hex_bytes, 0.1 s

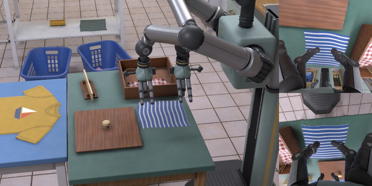R 187 1067 1795, 0 100 0, 13 0 -99, 30, tips 0 -25 145, 23 103 129, 0 23 147, -23 103 129. L 13 1066 1776, 0 100 0, -13 0 99, 30, tips 0 25 145, 23 -103 129, 0 -24 147, -23 -103 129. Base. Camera 1191, 0 51 86, 100 1 0

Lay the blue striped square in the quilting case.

7FA7FD90C80380482EC258008008008008008008008008008008008008058229018017FD82EC2A800800800800800800800800800800800800800800800
